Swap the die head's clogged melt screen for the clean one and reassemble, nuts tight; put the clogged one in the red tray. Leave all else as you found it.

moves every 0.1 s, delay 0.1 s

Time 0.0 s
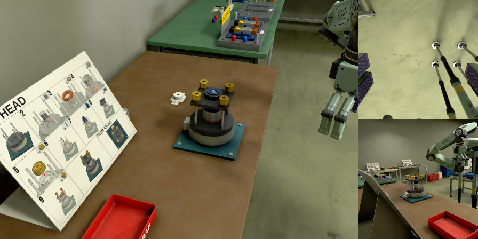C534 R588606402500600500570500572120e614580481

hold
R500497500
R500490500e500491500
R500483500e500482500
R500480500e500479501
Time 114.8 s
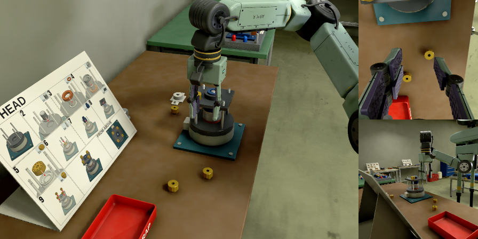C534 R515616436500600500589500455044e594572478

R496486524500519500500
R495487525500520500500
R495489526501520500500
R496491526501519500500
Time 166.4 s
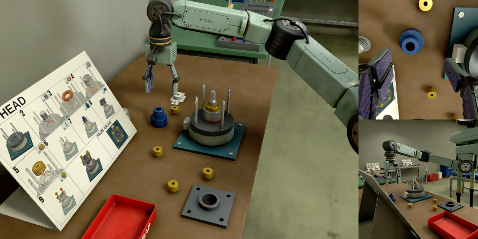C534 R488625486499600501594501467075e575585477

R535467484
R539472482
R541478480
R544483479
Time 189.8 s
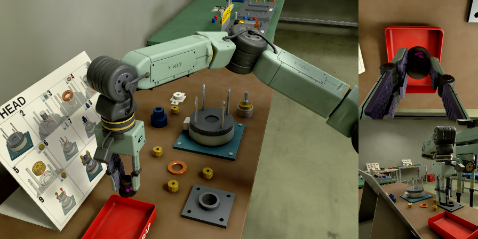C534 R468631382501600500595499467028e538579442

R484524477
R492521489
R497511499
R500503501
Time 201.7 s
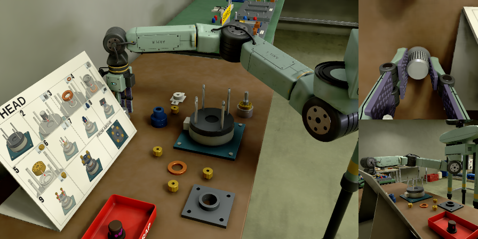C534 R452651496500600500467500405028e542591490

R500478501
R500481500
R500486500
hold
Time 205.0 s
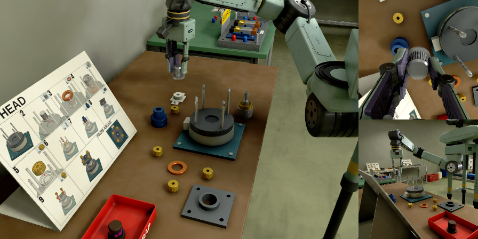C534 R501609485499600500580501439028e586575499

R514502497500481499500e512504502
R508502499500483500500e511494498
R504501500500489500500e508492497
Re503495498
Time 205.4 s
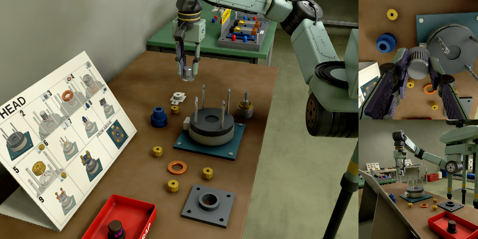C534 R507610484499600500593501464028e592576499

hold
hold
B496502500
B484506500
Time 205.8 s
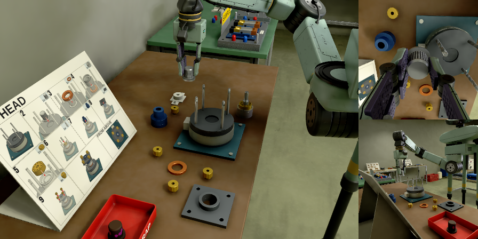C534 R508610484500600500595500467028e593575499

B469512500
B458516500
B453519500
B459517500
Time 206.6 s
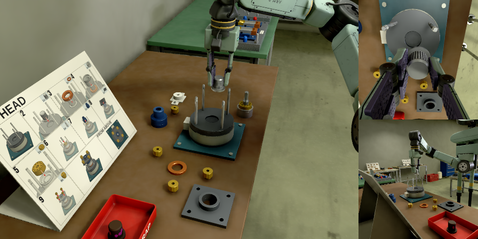C534 R528609466499600501594501467028e613575481

hold
hold
hold
hold
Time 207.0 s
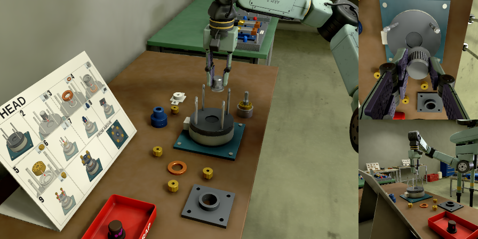C534 R527610467500600500594500467028e613575481

R495505502
R491512504
R493522504
R498530502
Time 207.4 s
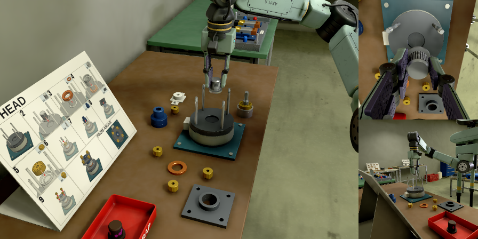C534 R526612467500600500595500467028e611576482

R500537500500500500500
R500539500
R500533500
R500521500
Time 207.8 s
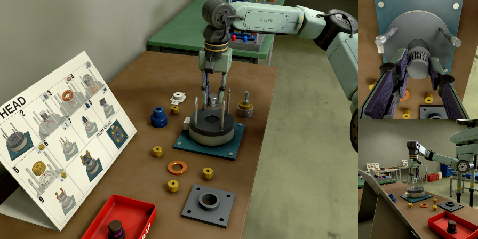C534 R525630468500600500595500467028e612585485

R501509500
hold
R500500500
hold
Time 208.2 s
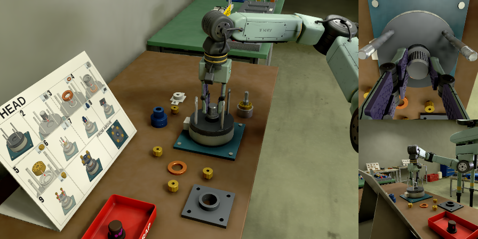C534 R525634468500600500594500467028e613587485

hold
hold
hold
R499499501
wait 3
R501504499
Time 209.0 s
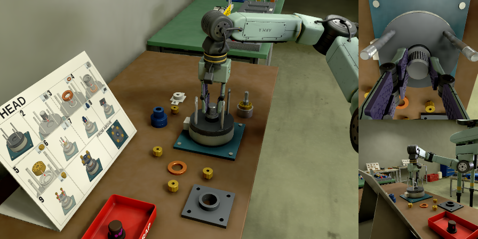C534 R525634468500600500594500467028e612587485

R501508499
R500510500
R500509500
R501507499
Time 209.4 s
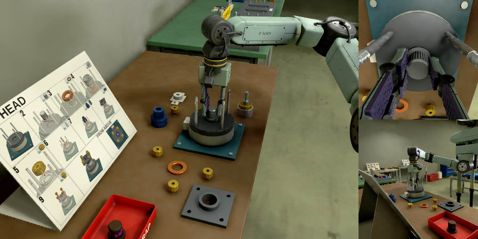C534 R525637468500600500594500467028e613588485

R501505500
hold
R500502501
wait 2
R500502501500500500515
R500502501500500500511
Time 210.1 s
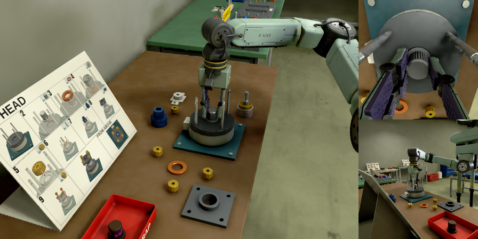C534 R525638468500600500594500467028e613589485

hold
hold
hold
hold
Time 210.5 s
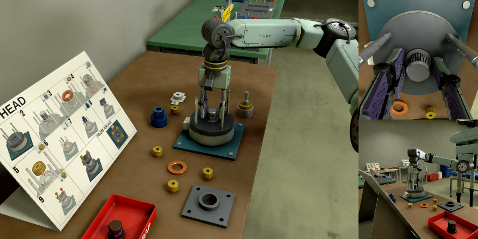C534 R525639468500600500594500467040e613589486

R500495500
R500485500
R500471500
R501458500
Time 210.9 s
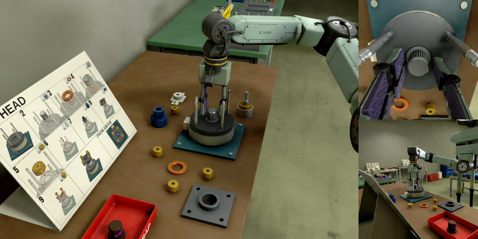C534 R525634468500600500594500467040e613588485

R501454500
R500460499
R495468493500500500536
R487478482
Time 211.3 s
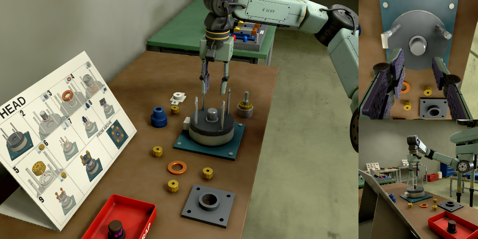C534 R525616468499600500594501467040e612579483

R478487470
R472495461
R470504457
R469513455
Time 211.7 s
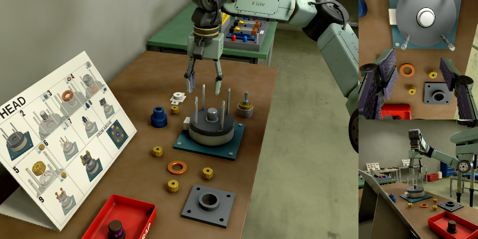C534 R513612451500600500594500467070e596573479

R472523460
R475532464
R478541469
R483547477
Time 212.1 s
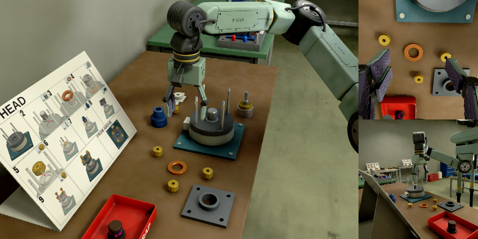C534 R501625436500600501594500467075e581576476

R488550484
R493552489
R497546494
R499535498
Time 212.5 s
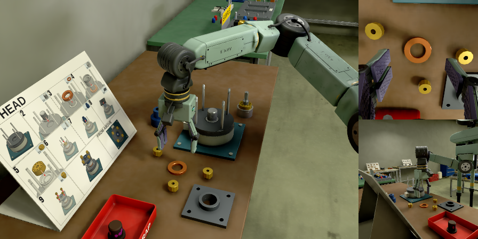C534 R497644431500600500594500467076e575583477

R500521500
R501509500
R500502500500500500500
hold
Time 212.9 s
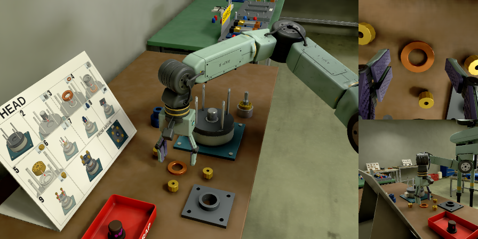C534 R497652430500600500594500467076e575587478

hold
R500508500500500500489
R499515499
R499516499
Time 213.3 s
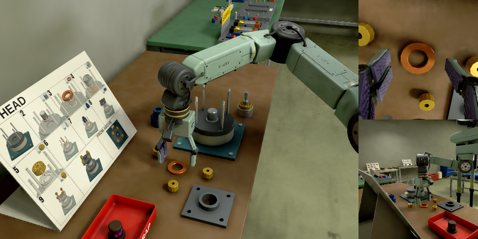C534 R497655430500600500594500467070e574589478

R500512500
R500506500
hold
hold
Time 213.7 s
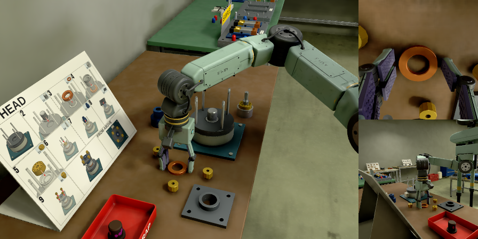C534 R497658430500600500594500467065e573590478

R500500500
R500500500500500500478
hold
hold
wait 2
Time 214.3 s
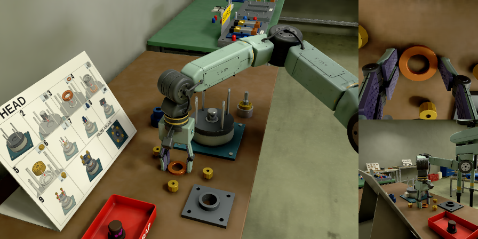C534 R497658430500600500594500467054e573590478

hold
hold
hold
R500499500
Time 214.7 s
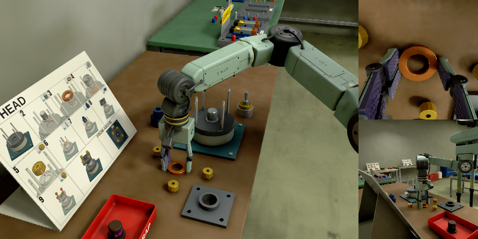C534 R497658430500600500594500467052e573590478

R500495500
R500490500
R500483500
R500479500
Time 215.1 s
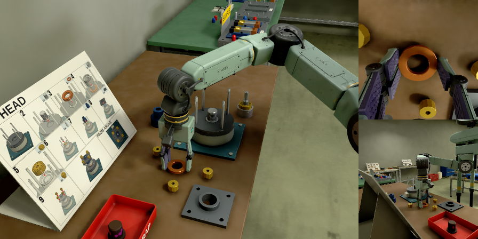C534 R497656430500600500594500467052e574589478

R500479500
R500483500
R500491500
R500496500
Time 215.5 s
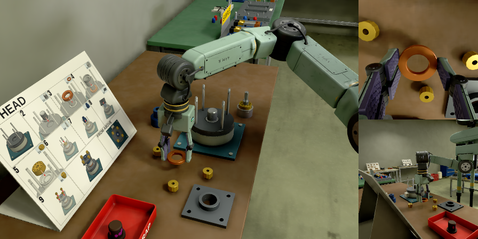C534 R497648430500600500594500467052e574585477

hold
hold
R500490501
R501477502
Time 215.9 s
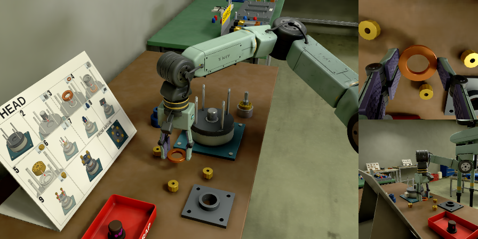C534 R497646430500600500594500467052e574585477

R504463506
R508454511
R513452517
R517455523
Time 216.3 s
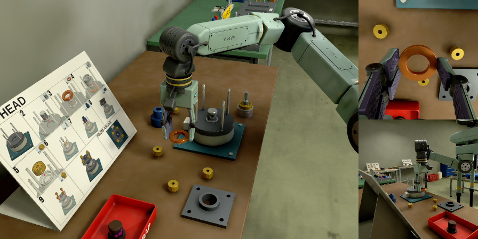C534 R500630433500600500594500467052e578579476

R520461528
R523465534
R526474537
R528480541
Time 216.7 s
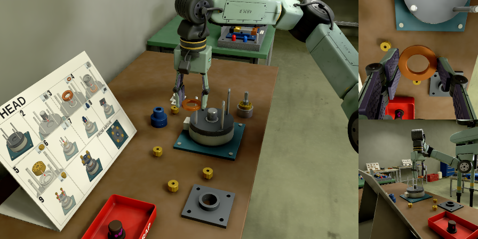C534 R509613446499600500594501467052e590573478

R529489543
R528498542
R522511533
R516523522
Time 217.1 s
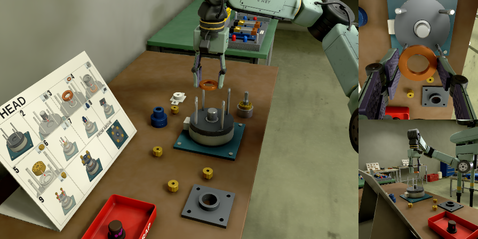C534 R522610464499600500594500467052e605574481

R508535511e513515506
R503542504e509517506
R500537501
R499525500
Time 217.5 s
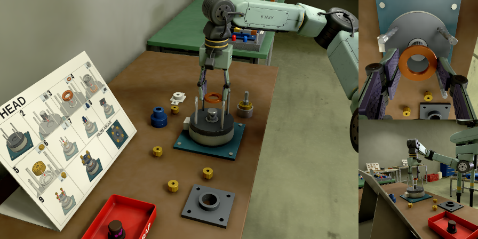C534 R525625468500600500594500467052e612581483

R499513500
hold
hold
hold
R501502499
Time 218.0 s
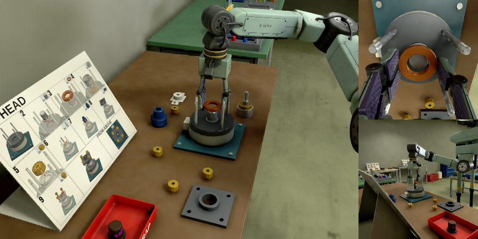C534 R525630468500600500594500467052e612585484

R501506498
R500508499
R500508499
R500506500
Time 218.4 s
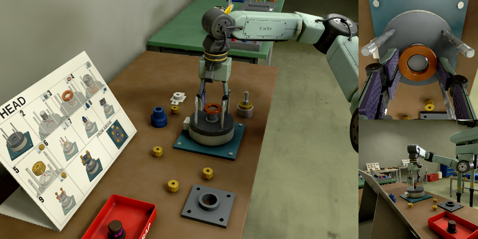C534 R525633468500600500594500467052e613586485

R500504500
R500508500
R500513500
R500515500
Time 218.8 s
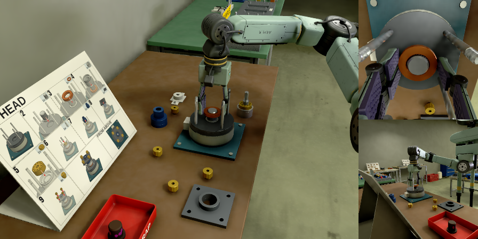C534 R525636468500600500594500467052e613587485

R500513500
R500507500
hold
hold
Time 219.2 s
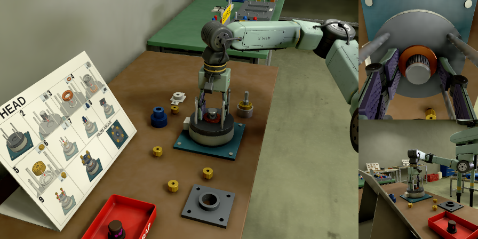C534 R525641468500600500594500467052e613590486

R500501500500500500515
R500501500500500500511
hold
hold
hold
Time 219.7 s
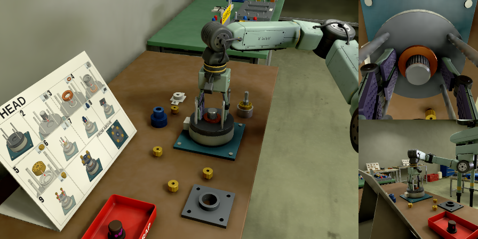C534 R525641468500600500594500467063e613590486

hold
R500494500
R500485500
R500473500
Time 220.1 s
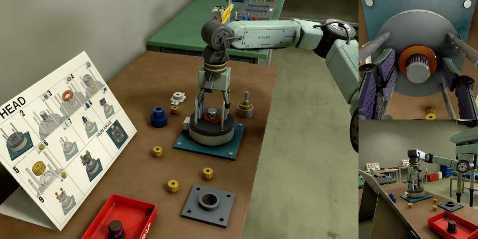C534 R525639468500600500594500467063e613589486

R499459500
R499453500
R499453499
R504461503
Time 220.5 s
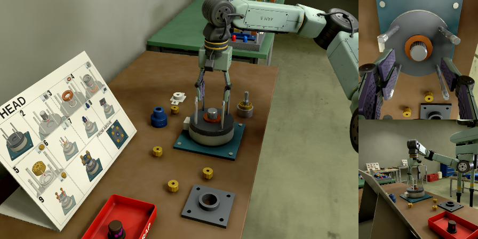C534 R525619468500600500594500467063e611580483

R511471511
R520484522500500500514
R530493532
R535502537e538501497
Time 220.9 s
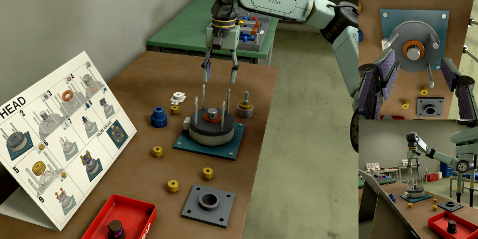C534 R533611476499600500595501467068e619578482

R537508538e540497493
R536514538e536505495
R534519538e533513497
R530525534e529508495
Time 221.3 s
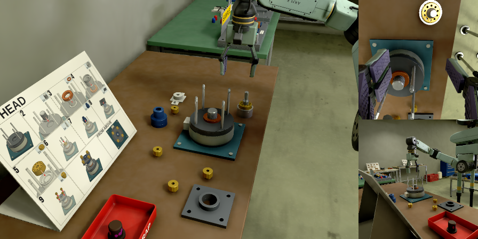C534 R547615490499600500595501467077e632579480

R527533529e527505493
R519534519e519509496
R510529509e511513500
R503519503e505509501
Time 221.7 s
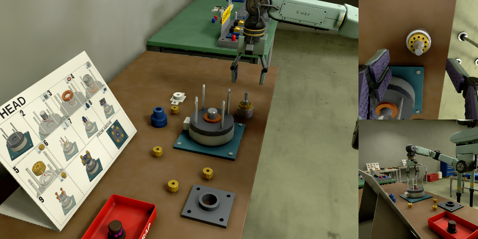C534 R558630501500600500595500467077e644584478

R501508500
hold
R500500500
hold
R500503500500500500489
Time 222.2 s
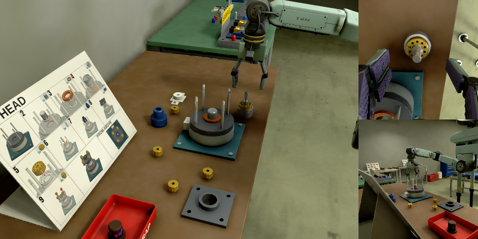C534 R558632501500600500594500467077e645585478

R500509500
R499518500
R499527500
R500534500
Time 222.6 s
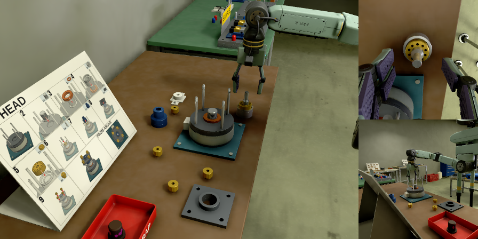C534 R558638501500600500595500467066e645587478

R501536499
R500534499
R499527500
R499520500500500500500
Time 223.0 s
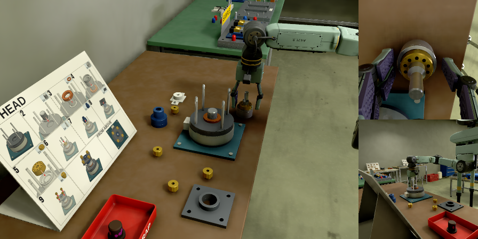C534 R558652501500600500594500467066e646594479

R500514500
R500508500
hold
hold
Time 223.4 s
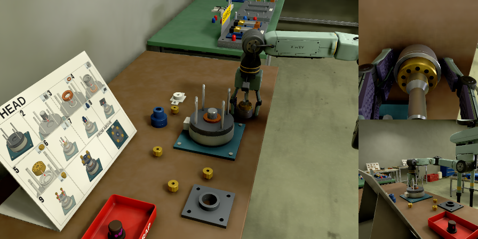C534 R558658501500600500594500467066e646598480

hold
R500500500500500500478
hold
hold
hold
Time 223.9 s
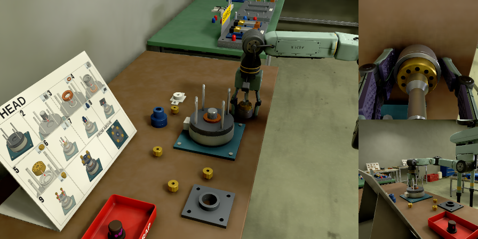C534 R558658501500600500594500467059e646598480

hold
hold
hold
hold
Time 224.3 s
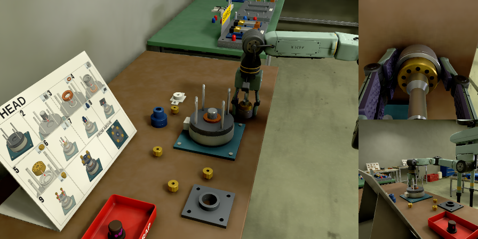C534 R558658501500600500594500467055e646598480

R500497500
R500492500
R500485500
R500478500
